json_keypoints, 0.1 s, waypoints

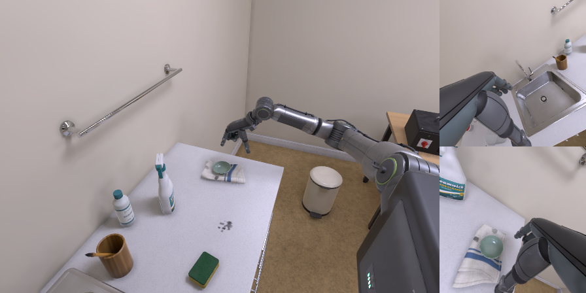R 610 -612 143, 0 1 -100, 100 -7 0, 79, tips 18 -10 148, 18 121 149, 8 52 88, -12 48 79, -25 46 71. L 443 405 512, 0 0 -100, -100 0 0, 114, tips 18 13 147, 25 -124 148, 5 -124 149, -15 -125 145, -33 -123 122. Camera 334 266 822, 30 -75 -59, -93 -37 -1
{"right": {"points": [610.0, -613.1, 262.9, 561.0, -608.3, 142.7, 660.0, -615.3, 143.1], "thumb": [18.2, -10.4, 147.7], "index": [17.9, 121.4, 148.7], "middle": [7.6, 52.1, 88.4], "ring": [-11.6, 48.1, 78.6], "little": [-25.1, 46.4, 70.8]}, "left": {"points": [443.0, 405.3, 631.7, 375.6, 405.4, 511.9, 509.8, 405.3, 511.6], "thumb": [17.9, 12.6, 147.0], "index": [25.1, -124.1, 148.4], "middle": [4.8, -124.5, 149.1], "ring": [-14.9, -125.1, 144.7], "little": [-33.4, -123.0, 122.4]}}

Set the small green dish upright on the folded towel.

{"right": {"points": [554.6, -652.2, 285.9, 504.8, -648.6, 166.2, 603.0, -656.0, 165.6], "thumb": [18.3, -10.3, 147.8], "index": [18.0, 120.3, 148.7], "middle": [7.7, 52.1, 88.5], "ring": [-11.7, 48.1, 78.1], "little": [-25.6, 46.5, 69.9]}, "left": {"points": [443.2, 405.8, 631.6, 376.0, 405.9, 511.6, 510.2, 405.9, 511.5]}}
